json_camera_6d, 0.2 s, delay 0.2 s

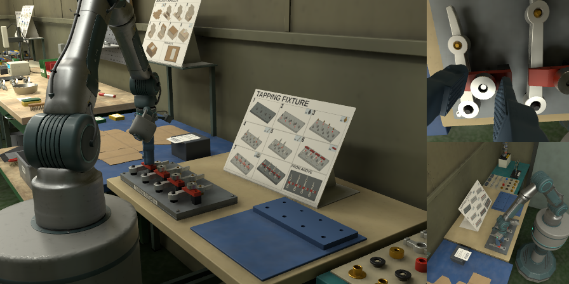R -206 59 1574, 2 96 29, 21 28 -94, 35. Base. Camera 560, -3 -96 -28
{"arm": {"position": [-0.206, 0.059, 1.574], "rotation": [0.978, -0.075, 0.196, 0.209, 0.276, -0.938], "gripper": 0.035}, "base": [0.000, 0.000, 0.000]}

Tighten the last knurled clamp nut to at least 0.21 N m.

{"arm": {"position": [-0.203, 0.060, 1.578], "rotation": [0.865, -0.159, 0.475, 0.501, 0.225, -0.836], "gripper": 0.000}, "base": [0.000, 0.000, 0.000]}
